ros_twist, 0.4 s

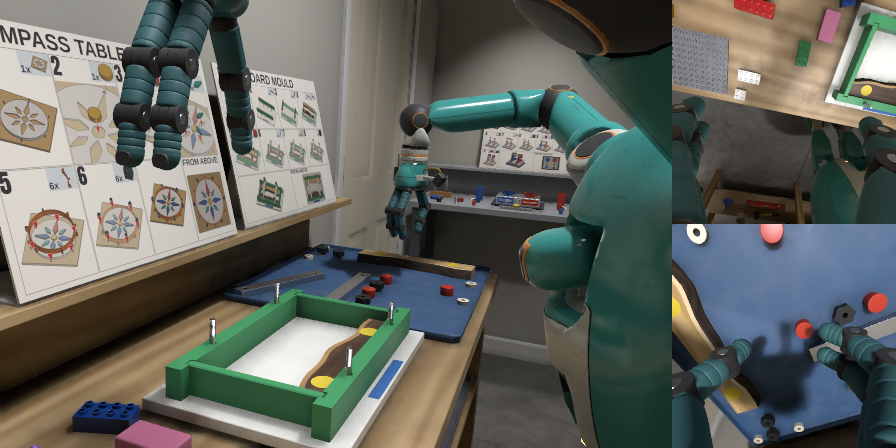R 371 -480 989, 0 1 -100, 52 86 0, 57, tips 0 -37 145, 12 37 147, -12 37 146. L 470 337 1199, 0 0 -100, 0 -100 0, 126, tips 0 75 145, 12 -74 147, -12 -74 147. Base. Camera 298 702 1218, 19 -96 -19, -98 -20 5

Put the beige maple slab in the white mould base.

right_twist: {linear: {x: -0.035, y: -0.213, z: -0.019}, angular: {x: 0.01, y: 0.01, z: 0.48}}
right_gripper: {position: 0.057}
right_thumb: {thumb_x: 0.000, thumb_y: 0.004, thumb_z: 0.001}
right_index: {index_x: 0.000, index_y: -0.006, index_z: -0.003}
right_middle: {middle_x: 0.000, middle_y: -0.003, middle_z: 0.001}
left_twist: {linear: {x: 0.000, y: 0.000, z: 0.000}, angular: {x: 0.00, y: 0.00, z: 0.00}}
left_gripper: {position: 0.126}
left_thumb: {thumb_x: 0.000, thumb_y: 0.000, thumb_z: 0.000}
left_index: {index_x: 0.000, index_y: 0.000, index_z: 0.000}
left_middle: {middle_x: 0.000, middle_y: 0.000, middle_z: 0.000}
cmd_vel: {linear: {x: 0.000, y: 0.000}, angular: {z: 0.000}}
